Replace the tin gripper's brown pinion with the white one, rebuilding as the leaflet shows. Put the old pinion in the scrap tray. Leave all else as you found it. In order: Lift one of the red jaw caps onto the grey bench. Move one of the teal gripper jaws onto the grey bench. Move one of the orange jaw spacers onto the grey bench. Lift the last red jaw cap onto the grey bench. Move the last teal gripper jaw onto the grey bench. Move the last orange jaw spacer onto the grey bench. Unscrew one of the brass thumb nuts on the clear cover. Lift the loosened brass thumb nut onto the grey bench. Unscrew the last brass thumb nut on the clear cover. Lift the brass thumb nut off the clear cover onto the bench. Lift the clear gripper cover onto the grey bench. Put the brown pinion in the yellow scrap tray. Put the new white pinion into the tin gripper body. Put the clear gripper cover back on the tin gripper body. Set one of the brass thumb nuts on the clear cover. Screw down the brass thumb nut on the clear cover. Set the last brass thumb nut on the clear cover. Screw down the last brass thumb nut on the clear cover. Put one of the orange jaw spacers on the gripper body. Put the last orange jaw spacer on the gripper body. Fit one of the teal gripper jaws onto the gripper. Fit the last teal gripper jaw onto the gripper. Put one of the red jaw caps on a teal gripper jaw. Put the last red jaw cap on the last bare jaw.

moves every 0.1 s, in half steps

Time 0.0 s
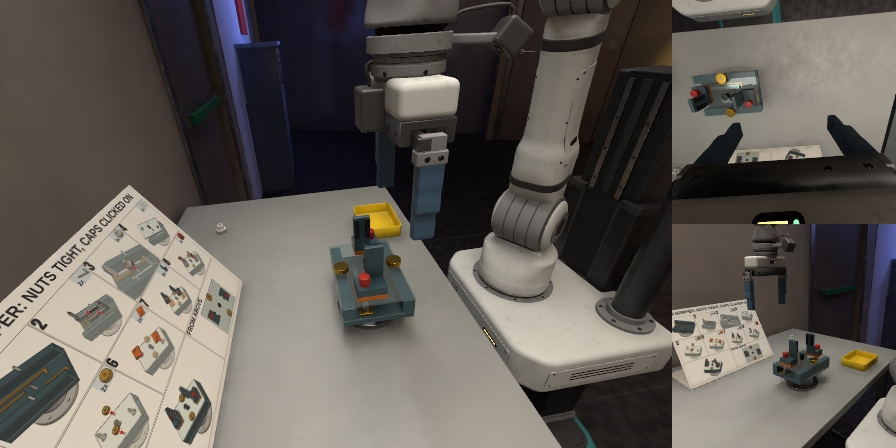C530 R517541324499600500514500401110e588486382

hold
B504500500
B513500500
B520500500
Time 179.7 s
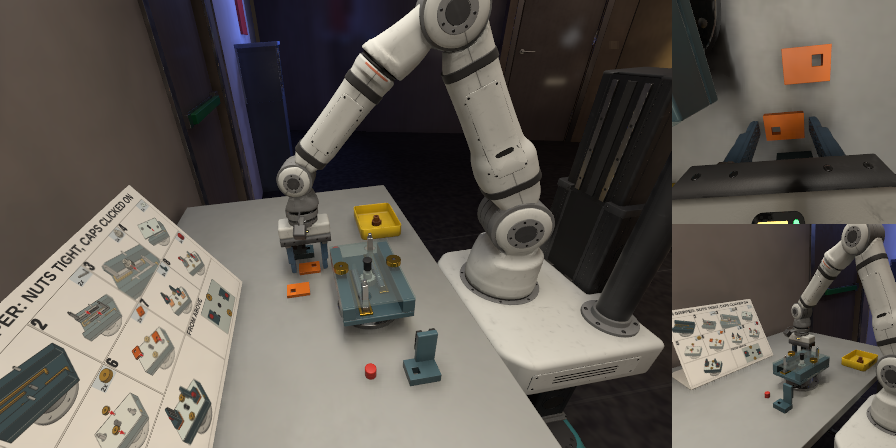C530 R479617396500600500401500486062e546495391

R500500500500500500460
R500498500500502500460
R500498500500500500460
R500500500500500500490
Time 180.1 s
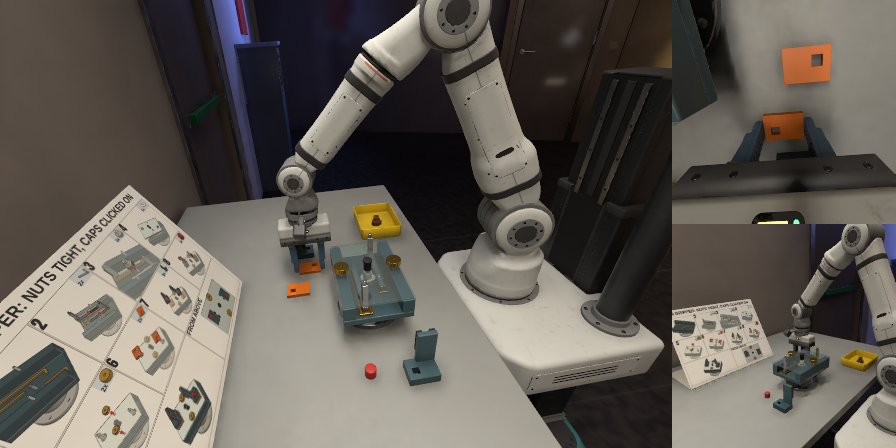C530 R479617396500600500401500487049e546495391

R500500500500500500490
R500500500500500500490
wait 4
R502472499
R507442496
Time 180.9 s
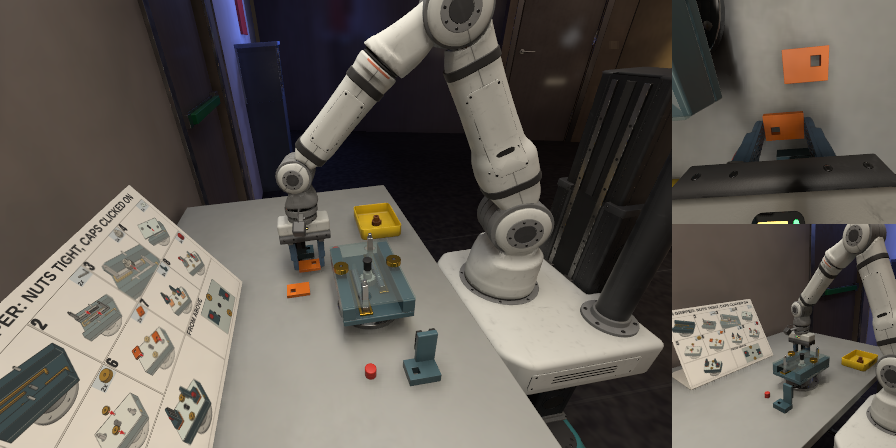C530 R479614396500600500401500487049e547494391

R519418491
R531408486
R543406481
R555410477500500500500
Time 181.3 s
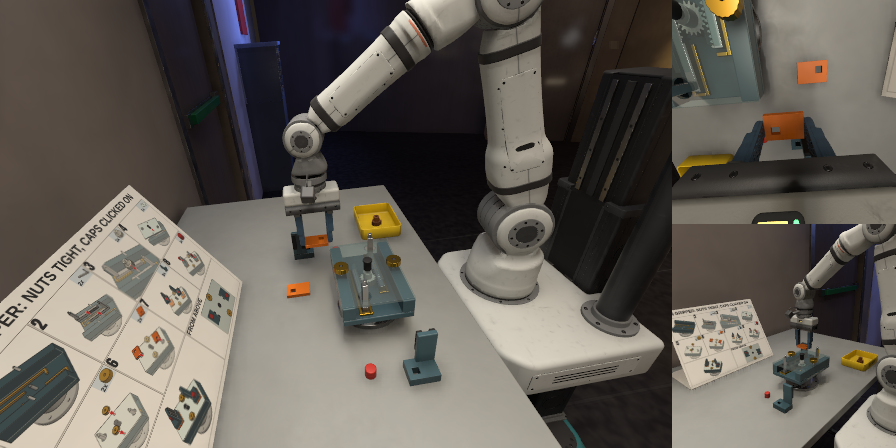C530 R487594393500600500401500487049e563489389

R563420471
R570432467
R582454464
R587478461
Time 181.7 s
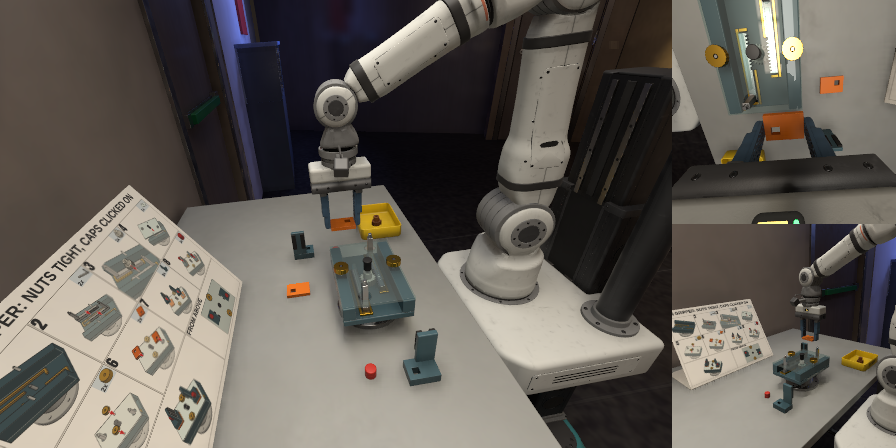C530 R503582385499600500401499487049e585486387

R570500467
R546514478
R522514490
hold
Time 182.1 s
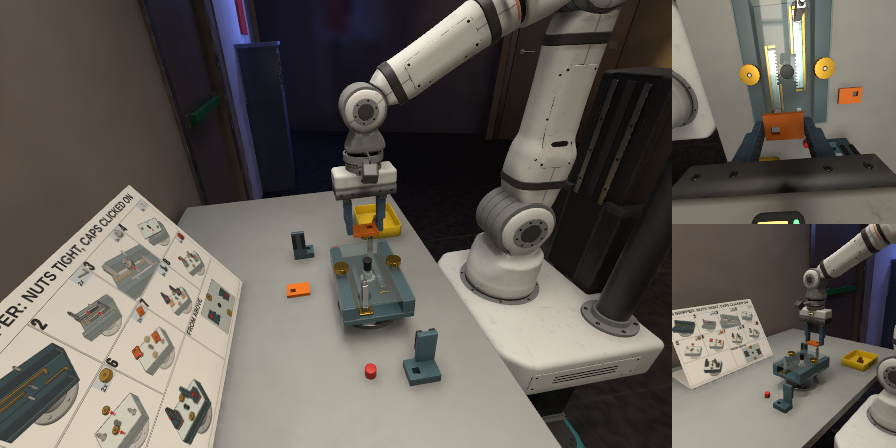C530 R511584381500600500401500487049e595486388

hold
hold
R500516500500498500500
R500530500
R498536499
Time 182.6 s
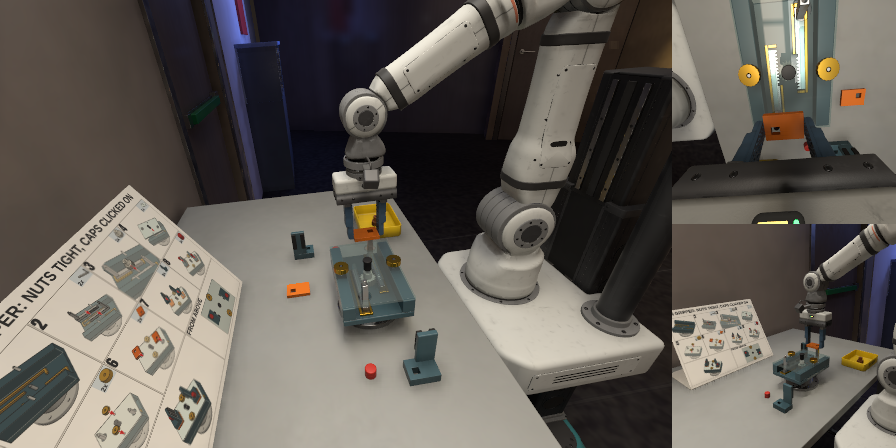C530 R511587381500600500401500486049e593486388

R500534500
R500532500
R500524500
R502514501
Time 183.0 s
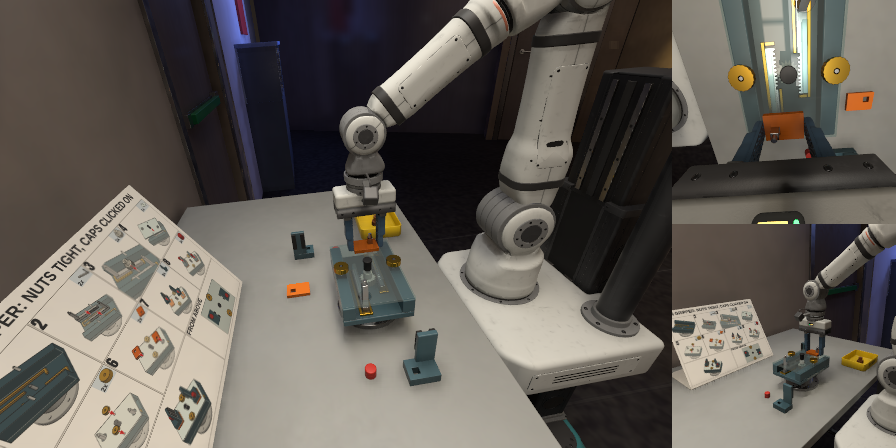C530 R511594381500600500401500486049e589486388

hold
R500502500
hold
R500502500500500500514
hold
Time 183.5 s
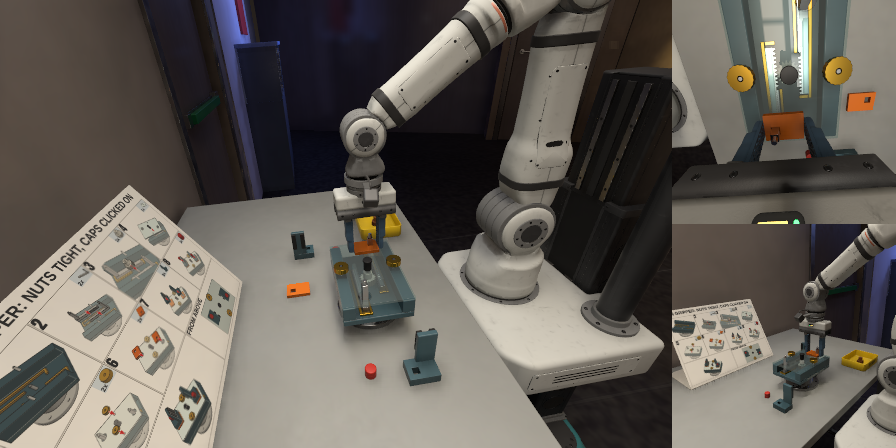C530 R511594381500600500401500486049e589486388

hold
hold
hold
hold
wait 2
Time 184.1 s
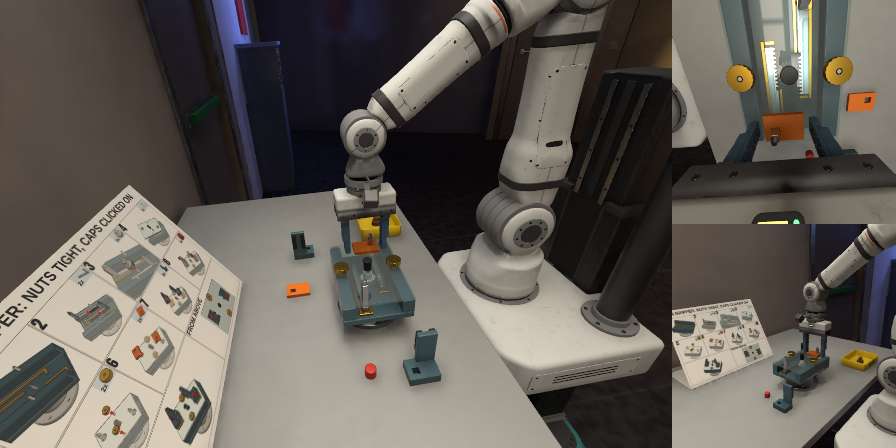C530 R511594381500600500401500486063e589486388

R498468499
R494436500
R474422496
R447428495
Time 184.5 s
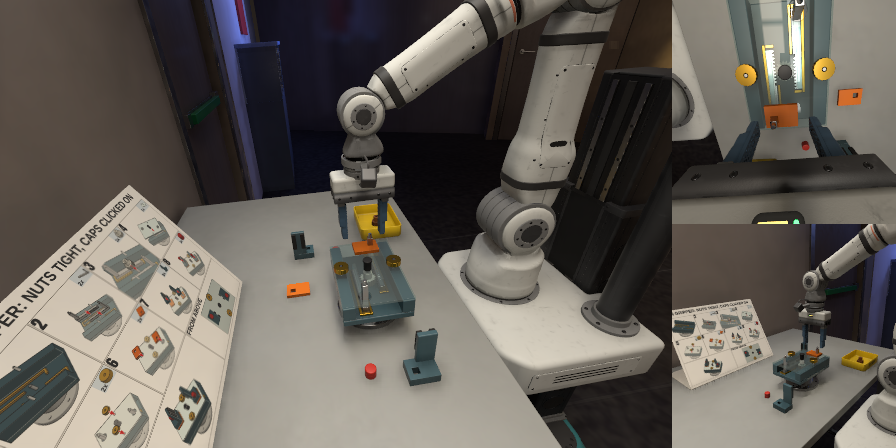C530 R509583381500600500401500486063e592486388

R417458492
R399494489
R391526489
R397548488
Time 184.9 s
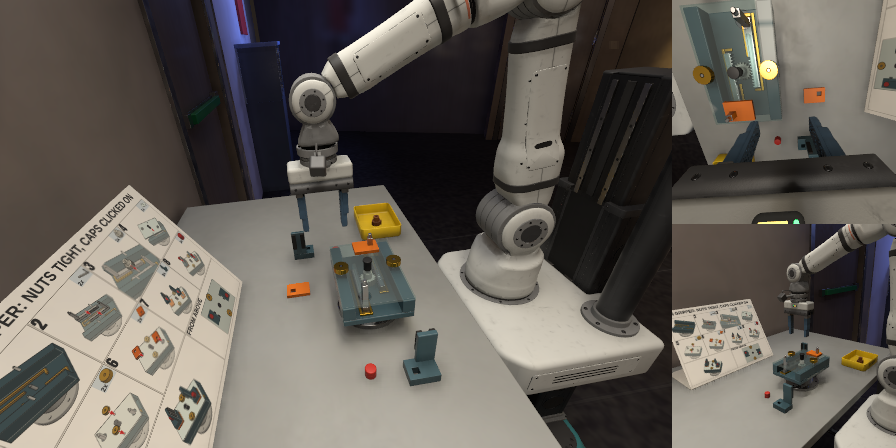C530 R489580379501600500401501486063e574487386

R419574493
R441596495
R463608497499502502500
R480610498
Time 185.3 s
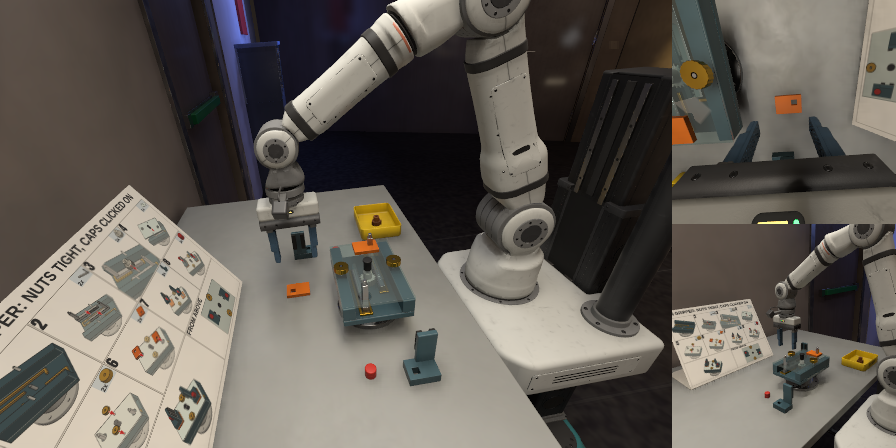C530 R475598378501600500401501486063e554492384

R492596498
R496574499
R500540500
hold
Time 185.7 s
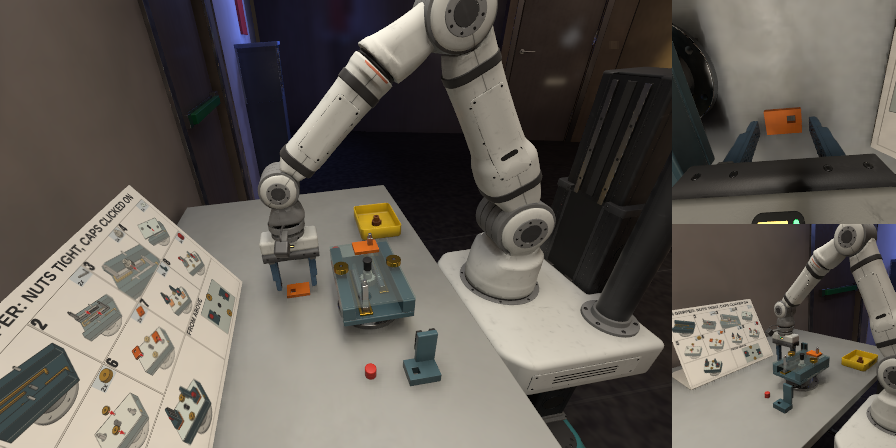C530 R474614378500600500401500487063e544496384

hold
hold
R500508500
R502514501
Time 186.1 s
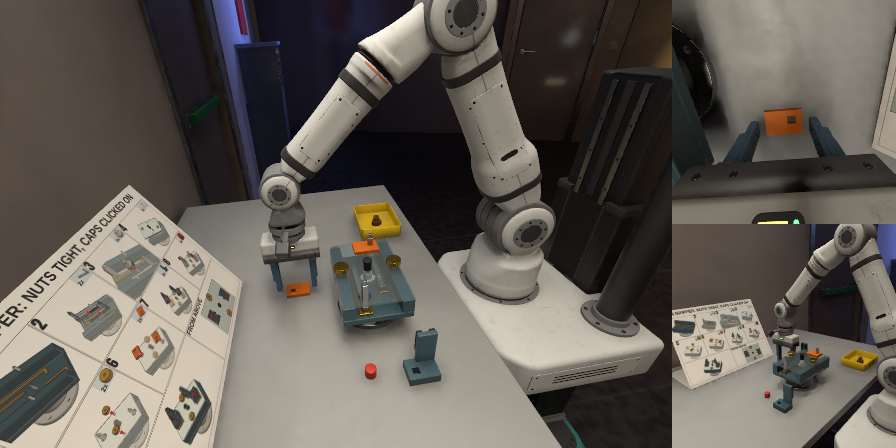C530 R474615378500600500401500487063e544496384

R502516501
R500512500
R500506500
hold
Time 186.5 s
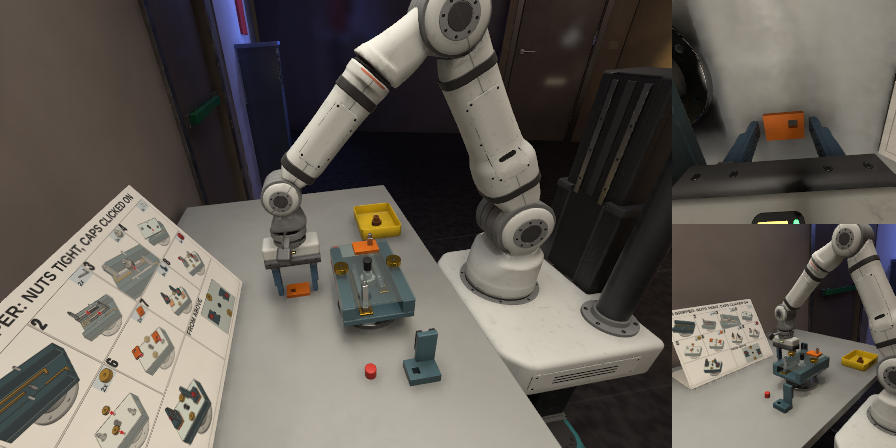C530 R474618378500600500401500487063e542497383

R500500500502500501460
R500500500502500501460
R500500500500500500460
hold
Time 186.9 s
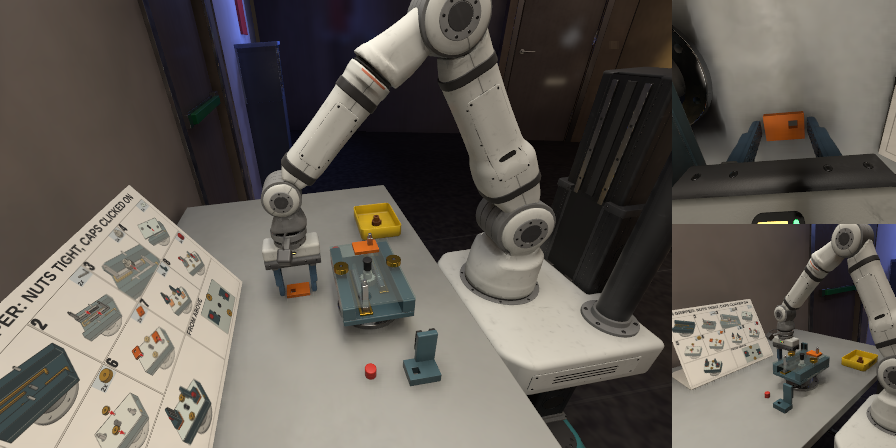C530 R474618378500600500401500486053e542497383

R500498500500500500460
R500500500500500500490
R500500500500500500490
R500500500500500500490
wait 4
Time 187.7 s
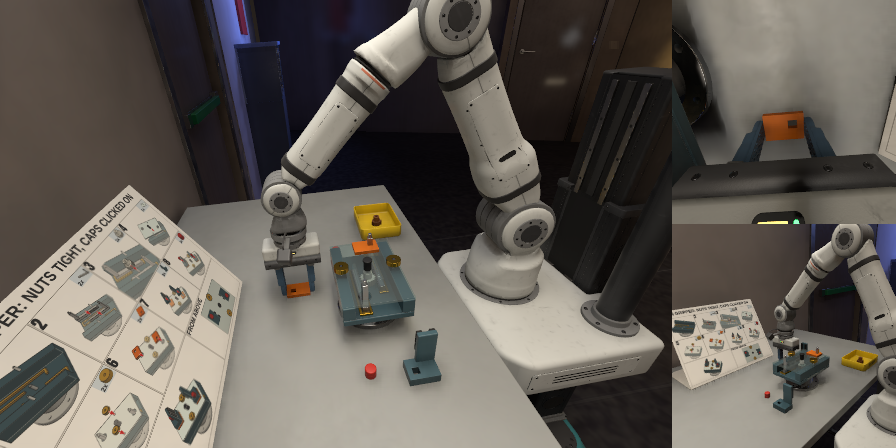C530 R474618378500600500401500486049e542497383

R502472499
R506442495
R516418488
R525410480
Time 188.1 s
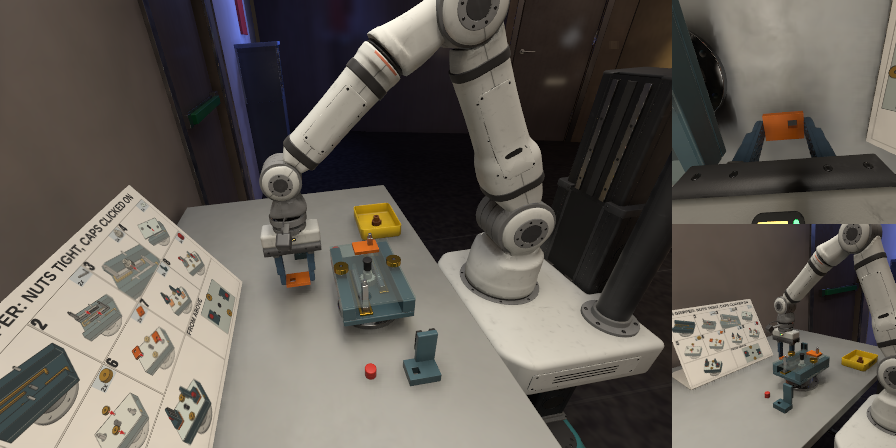C530 R476607377500600500401500486049e550493384

R535408473
R545410467
R554420460
R562432454
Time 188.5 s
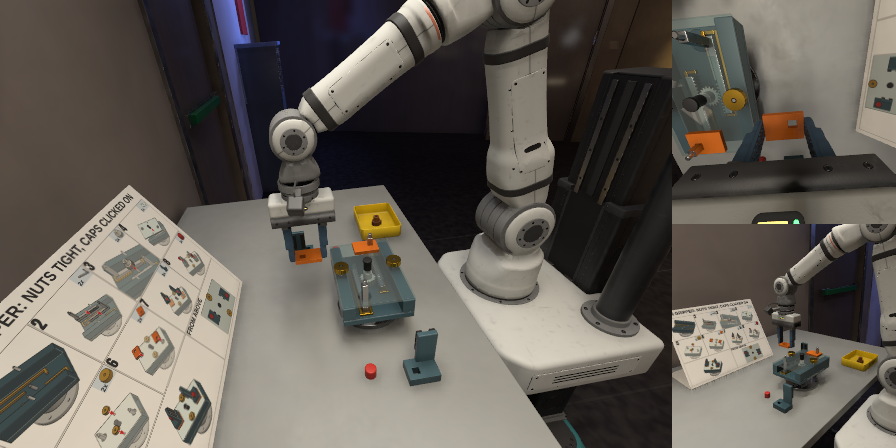C530 R485588370499600501401499487049e566488384

R572458446
R580482440
R581498436
R579504438
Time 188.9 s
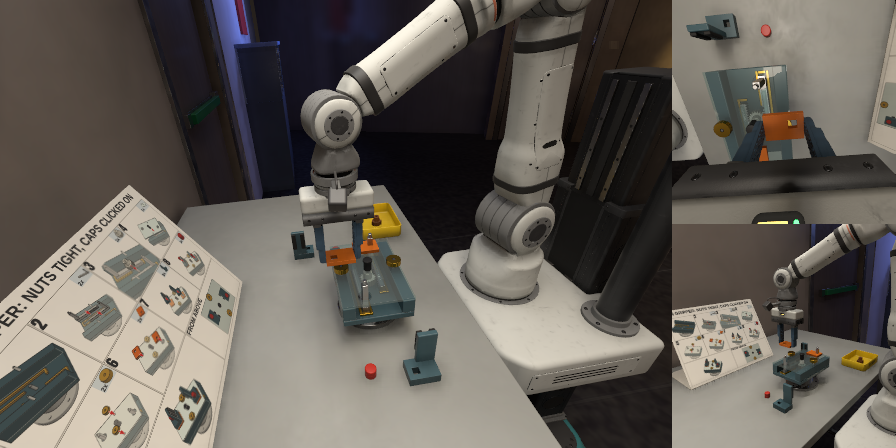C530 R501583357499600501401500486049e580486385

R564506452
R545506467
R522506482
hold
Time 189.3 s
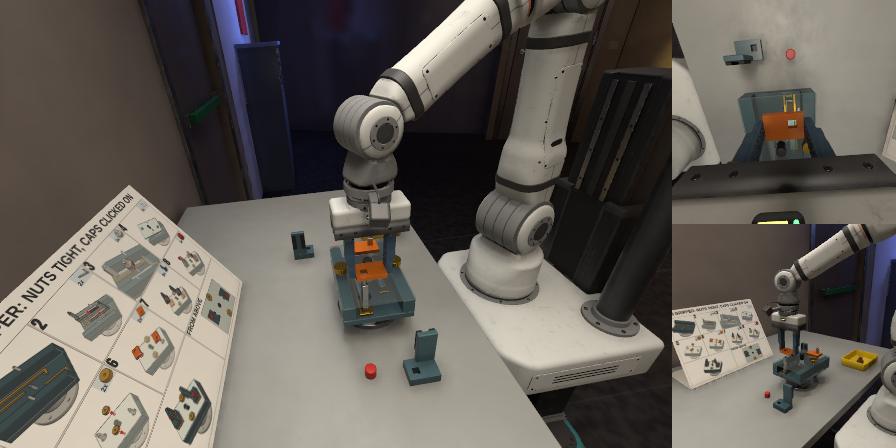C530 R511584349500600500401500486049e585486386

R500500500
hold
hold
R500500500
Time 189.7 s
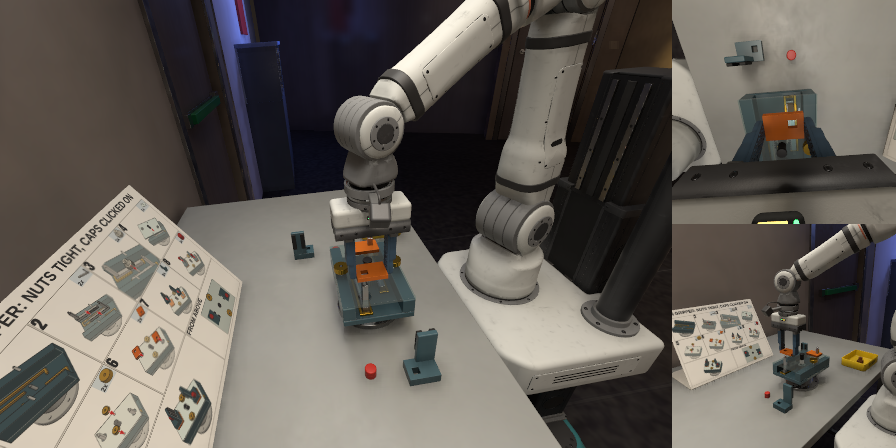C530 R511584349500600500401500486049e585486386

R500508500
R500524500
R500534500
R500536500
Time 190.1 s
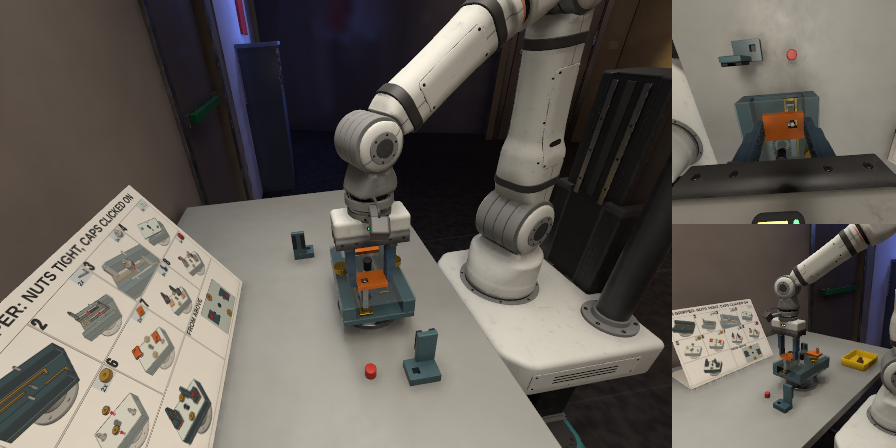C530 R511589349500600500401500486049e583486385

R500534500
R500528500
R500520500
hold
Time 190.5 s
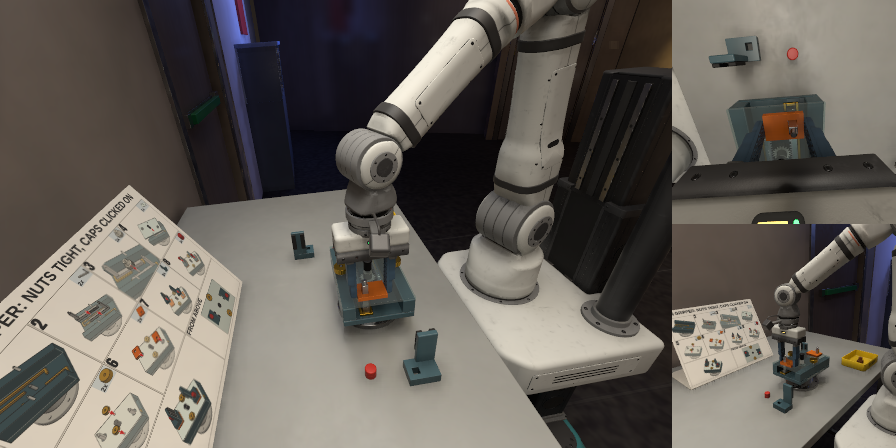C530 R511594349500600500401500486049e580486384

hold
R500502500500500500514
hold
hold
hold
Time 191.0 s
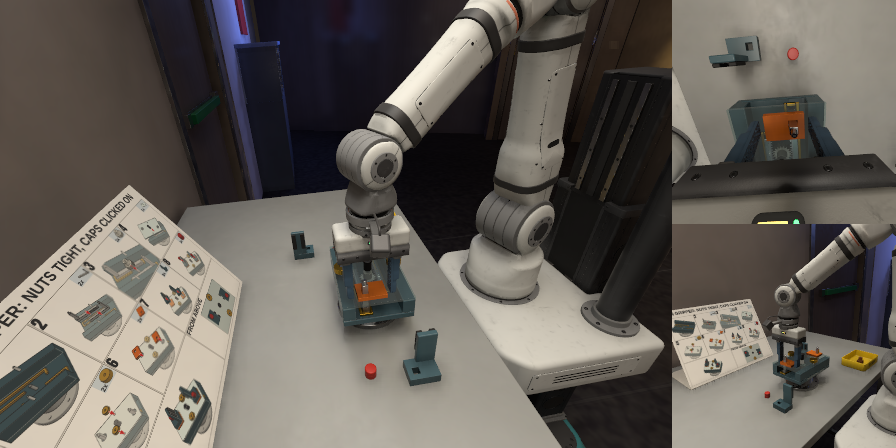C530 R511594349500600500401500486063e580486384

hold
hold
R501472498
R504442495
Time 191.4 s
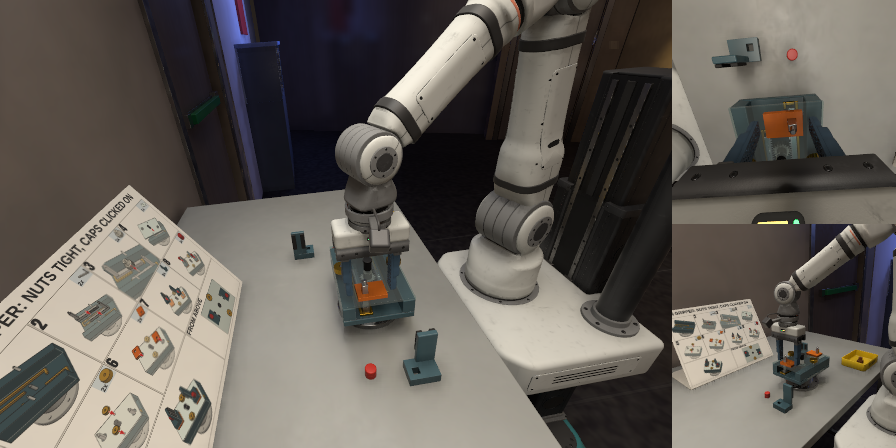C530 R511591349500600500401500486063e581486384

R519434478500500500505
R535446458
R552478438
R561510426500500500497
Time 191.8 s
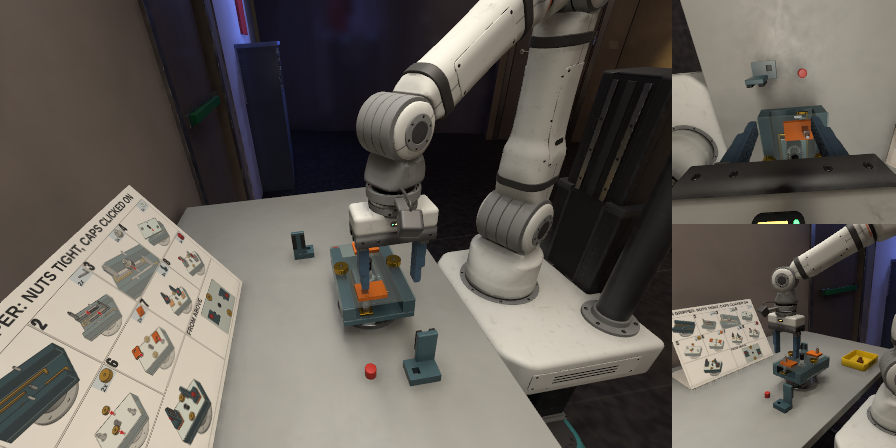C530 R519582338500600500401500486068e587486387

R561544428
R552564438
R534566462
R516554482
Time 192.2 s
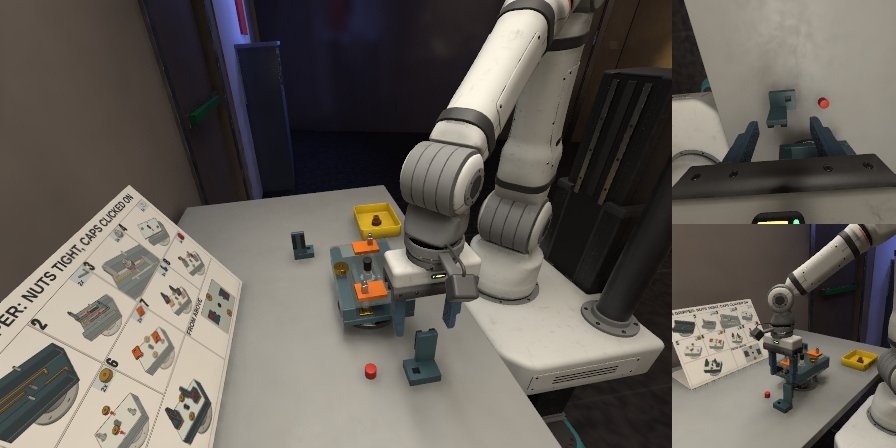C530 R528594327500600501401500486065e583486383

R506530495
R502510499
hold
R500500500
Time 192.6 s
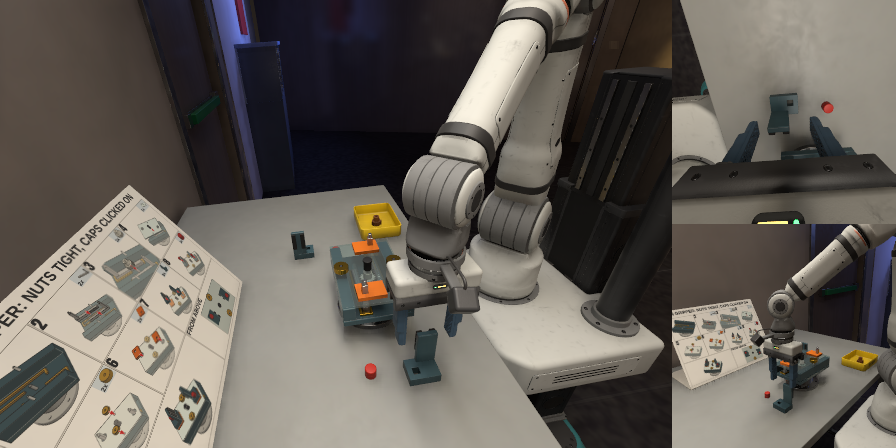C530 R528597327500600500401500486065e582486381

R500504500
R500524500
R500548500
R498570499
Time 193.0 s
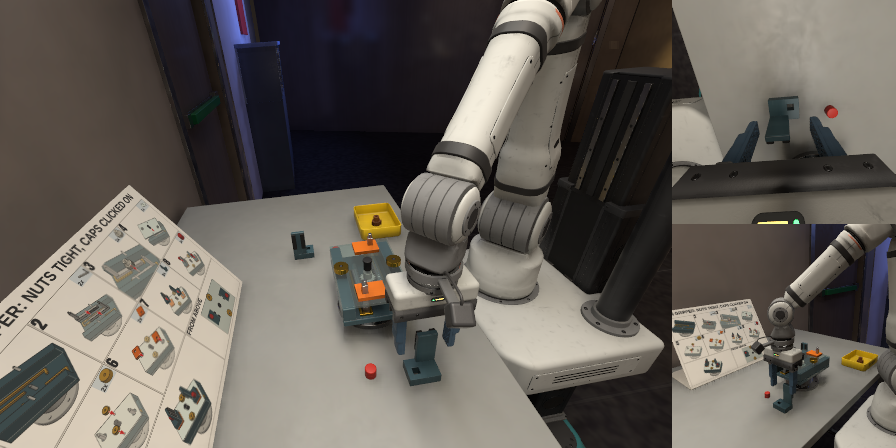C530 R528604327500600500401500486065e579486379

R500580500
R500570500
R502548501
R502522501
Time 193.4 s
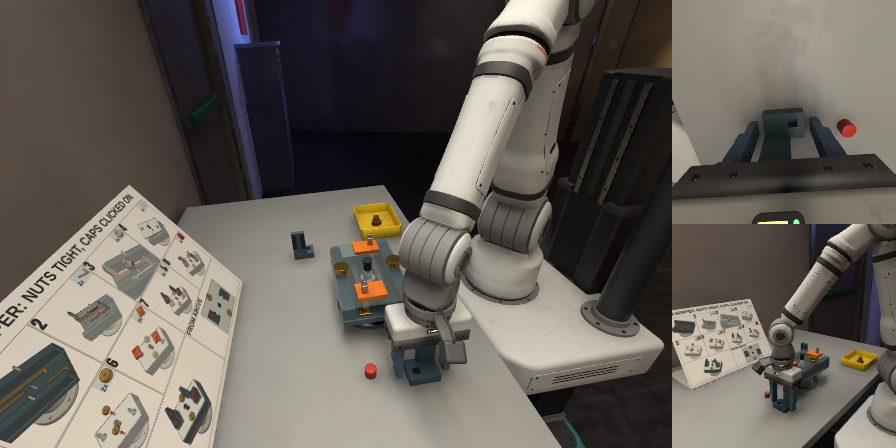C530 R529617327500600500401500486065e571488370

R500506500
hold
R500500500500500500460
R500500500500500500460
R500500500500500500460
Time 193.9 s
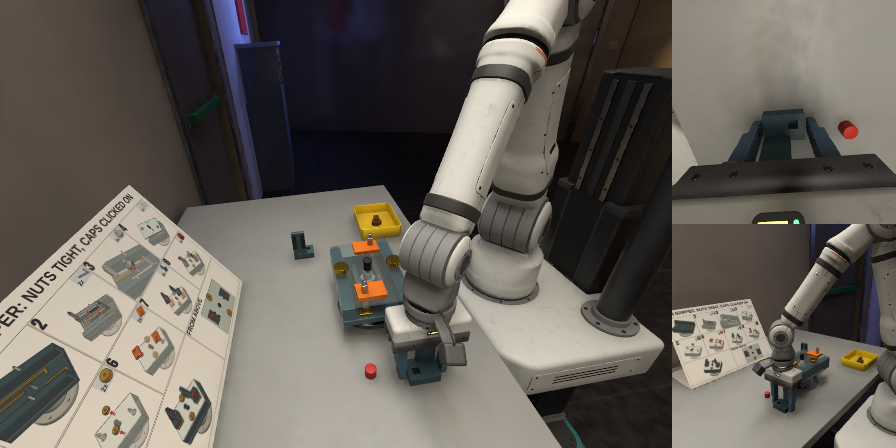C530 R528617327500600500401500486051e571489370

R500498500500500500460
R500498500500500500490
R500500500500500500490
R500500500500500500490
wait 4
R500474500
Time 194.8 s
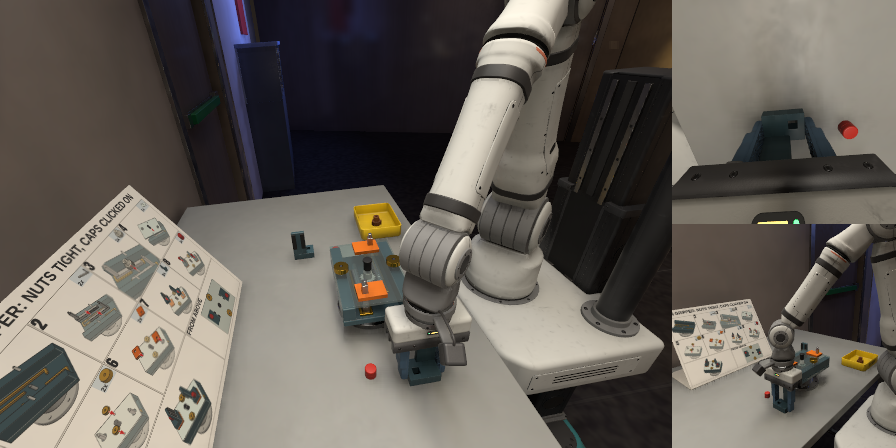C530 R529617327500600500401500486049e571489370

R498444501
R493420508
R487408517
R480404525
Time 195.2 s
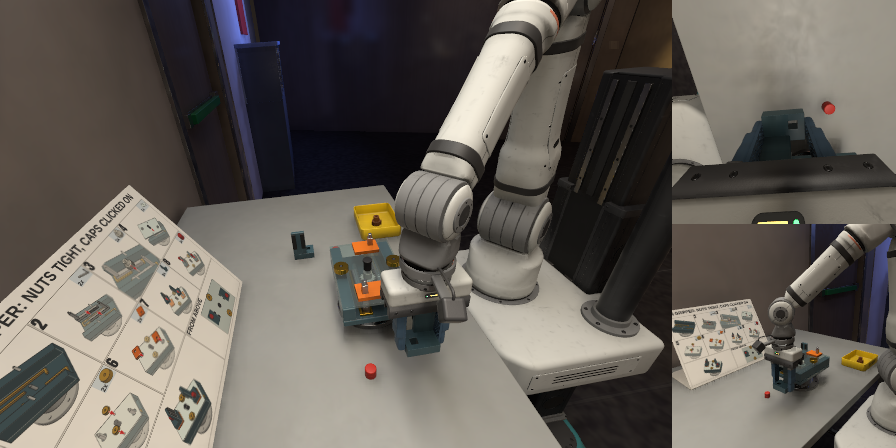C530 R526599329500600500401500486049e579486379

R473408536
R462420545
R453432555
R448450564
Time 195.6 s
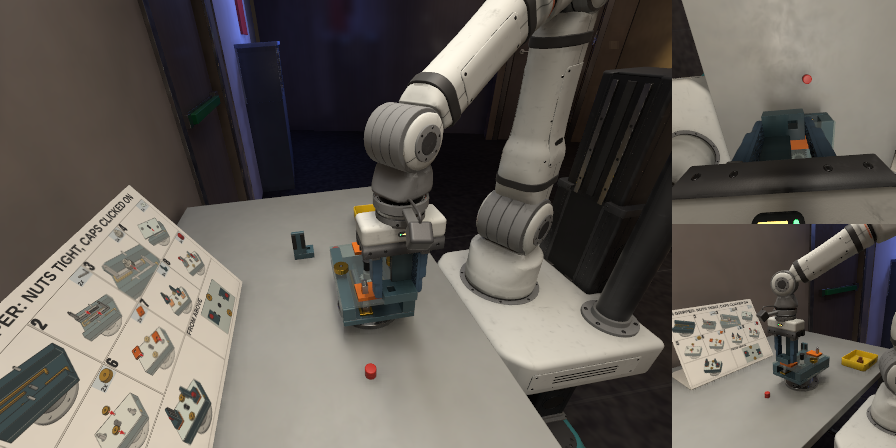C530 R518583340500600500401500486049e587486387

R445472565
R456498550
R474516532
R489516516
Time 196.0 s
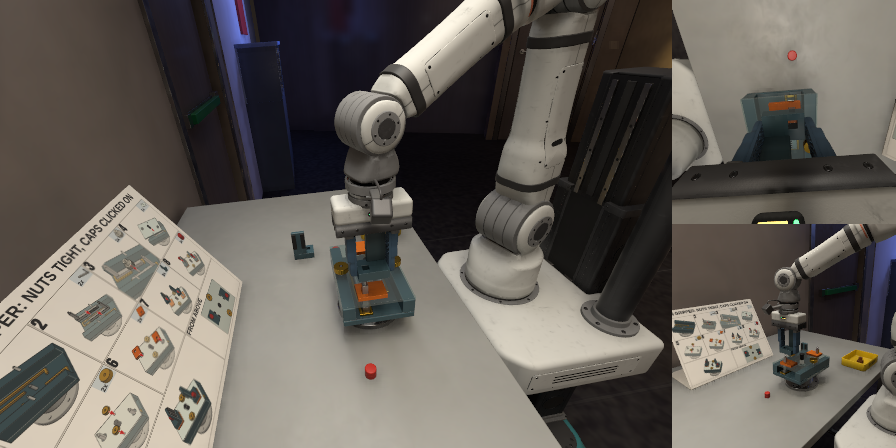C530 R511583349500600500401500486049e586486387

hold
hold
hold
R500514500
R500528500
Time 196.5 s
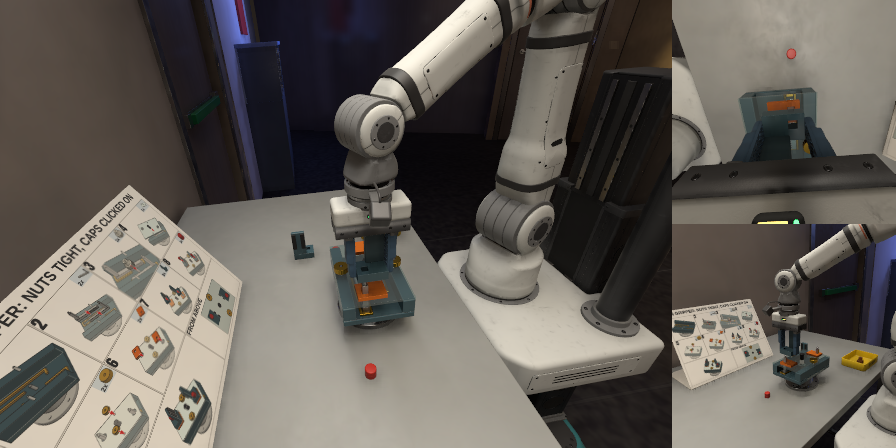C530 R511585350500600500401500486049e585486386

R498530499
R500526500
R502522501
R500518500
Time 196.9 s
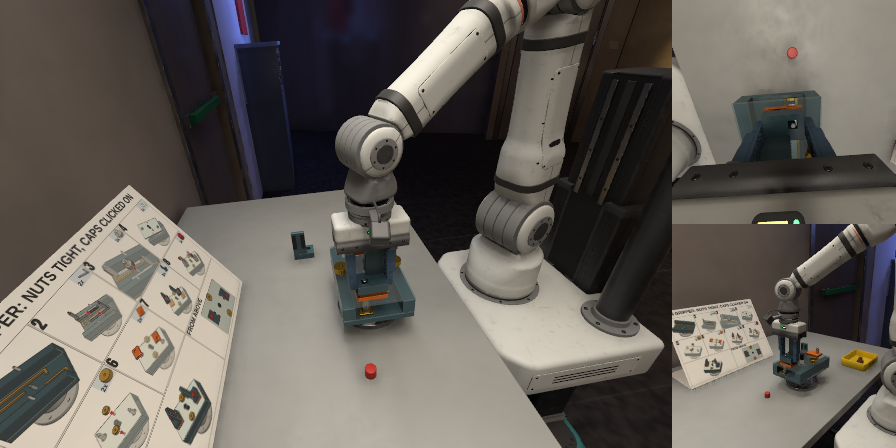C530 R511591349500600500401500486049e583486385

R500510500
hold
hold
R500502500501500498515
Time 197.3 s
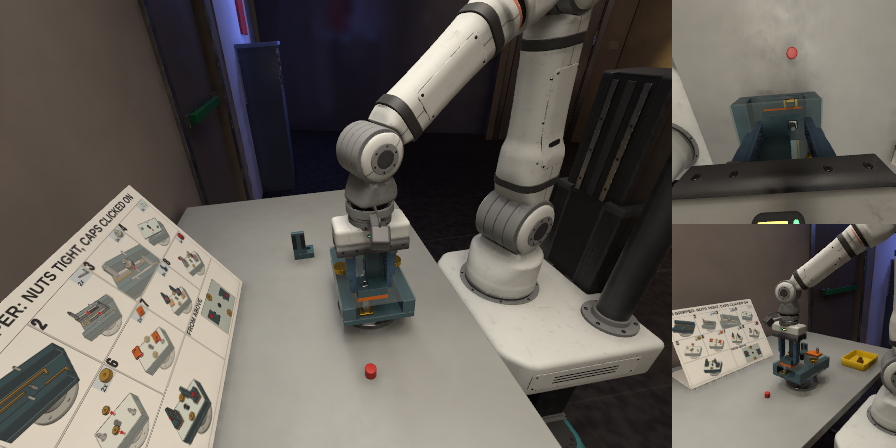C530 R511592349499600500401499486049e582486385

hold
hold
hold
hold
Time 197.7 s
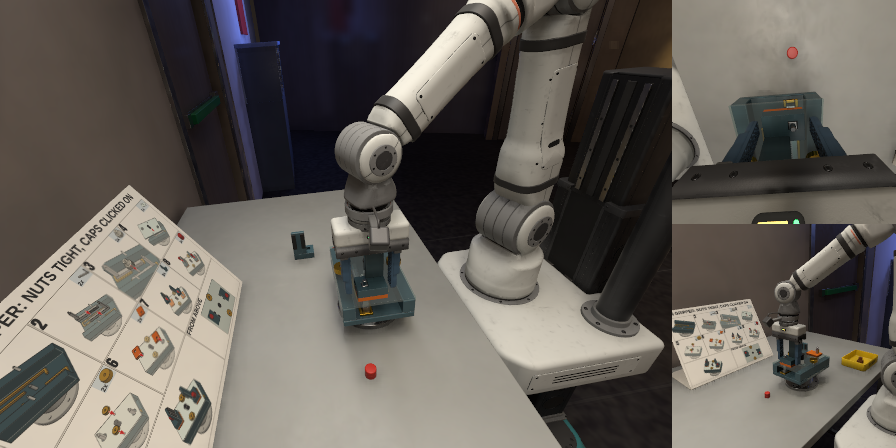C530 R511592349500600500401500486064e582486384

hold
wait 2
R500470500
R499436502
R499408504
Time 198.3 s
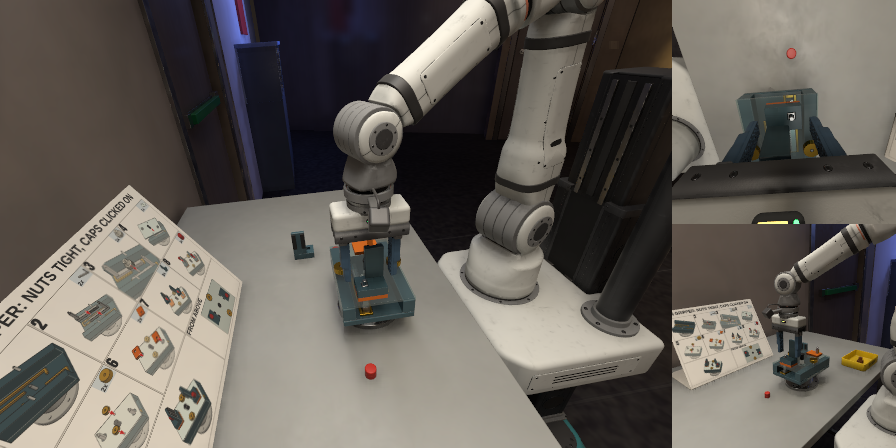C530 R511583350500600500401500486064e585486386

R495396509
R486400521
R476414539
R460452565
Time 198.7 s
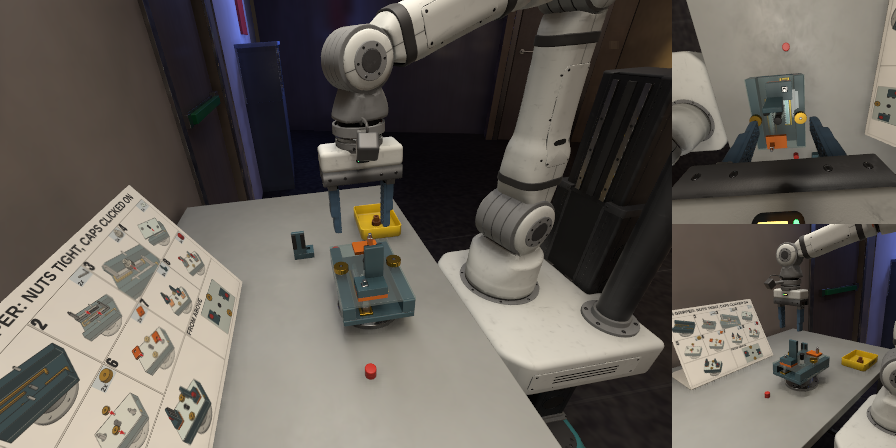C530 R507563356500600500401500486064e591486389

R445486586500500500500
R439508595
R438516596
R440524597
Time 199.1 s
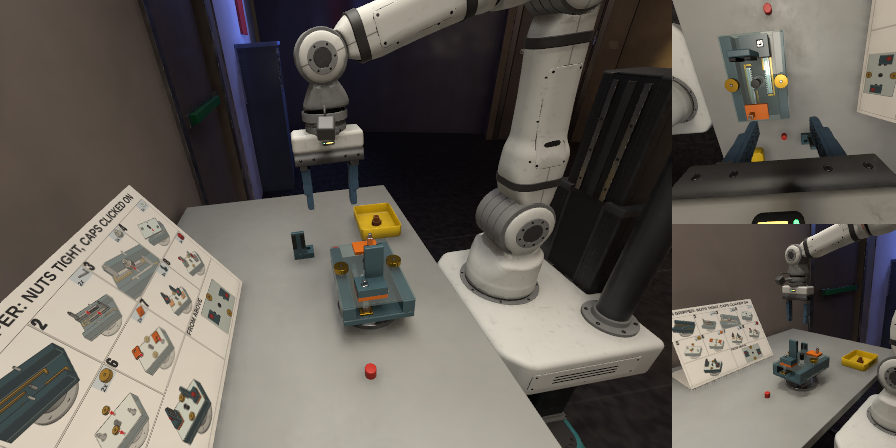C530 R495565376500600500401500486064e585486387

R441532595
R443540594
R444548592
R447558587
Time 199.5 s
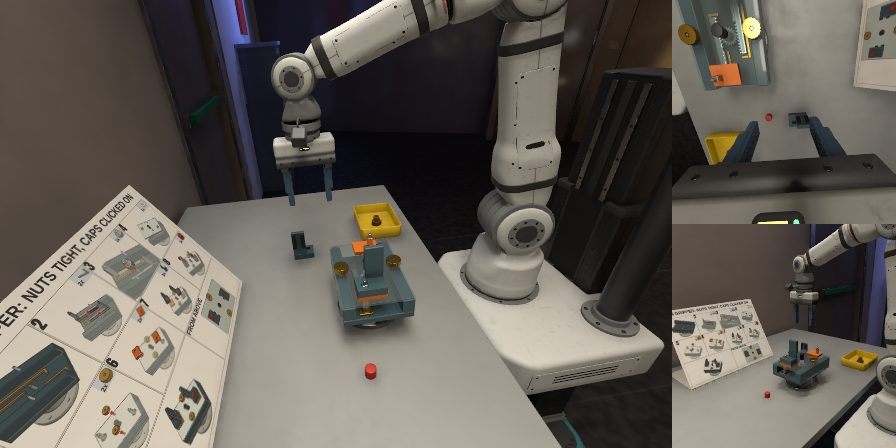C530 R484573396501600500401501486064e573487388

R452568580
R457580569
R465588556
R479582536
